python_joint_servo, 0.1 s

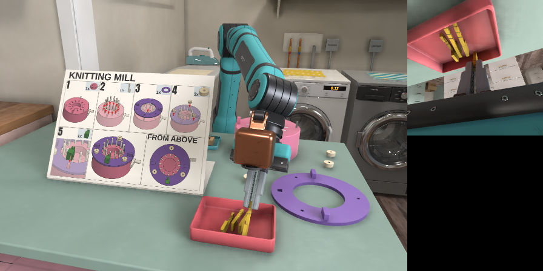R joints -16 22 80 -21 46 36, 977 197 68, 58 -10 -81, 18 98 0, 5. Camera 1497 212 399, -92 -20 -35, -21 98 1
arm.servo_j([-0.273, 0.392, 1.402, -0.365, 0.800, 0.636])
arm.gripper.move(0.005)

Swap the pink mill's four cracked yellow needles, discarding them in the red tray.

arm.servo_j([-0.273, 0.392, 1.401, -0.365, 0.802, 0.636])
arm.gripper.move(0.020)
